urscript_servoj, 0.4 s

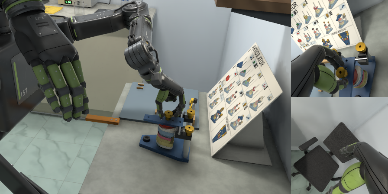R joints 148 61 -95 113 -84 114 -105, 357 -310 379, 0 0 -100, 86 -51 0, 96, tips 15 -12 123, 21 106 124, 4 106 125, -13 107 122, -28 104 102. L joints 106 24 -100 104 68 -95 109, 509 87 131, 1 -1 -100, -86 -51 0, 30, tips 15 -24 125, 24 -69 125, 6 -69 125, -10 -40 66, -21 -39 59. Torso joints 381. Base. Camera 583 -726 645, -16 85 -49, 97 22 7
servoj([2.5869, 1.0628, -1.6664, 1.9734, -1.4632, 1.9943, -1.8373]) # right
rq_move(0) # right
set_thumb([0.015, -0.012, 0.123]) # right
set_index([0.021, 0.106, 0.124]) # right
set_middle([0.004, 0.106, 0.125]) # right
set_ring([-0.013, 0.107, 0.122]) # right
set_little([-0.028, 0.104, 0.102]) # right
servoj([1.8461, 0.4176, -1.7471, 1.8132, 1.1824, -1.6592, 1.9053]) # left
rq_move(175) # left
set_thumb([0.015, -0.024, 0.125]) # left
set_index([0.024, -0.069, 0.125]) # left
set_middle([0.006, -0.069, 0.125]) # left
set_ring([-0.010, -0.040, 0.066]) # left
set_little([-0.021, -0.039, 0.059]) # left
set_torso([0.381])
set_base([0.000, 0.000, 0.0000])

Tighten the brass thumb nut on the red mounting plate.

servoj([2.5876, 1.0611, -1.6658, 1.9736, -1.4615, 1.9946, -1.8351]) # right
servoj([1.9330, 0.1785, -1.9046, 1.4921, 1.5354, -1.8447, 2.4281]) # left
set_base([0.000, 0.000, -0.0001])
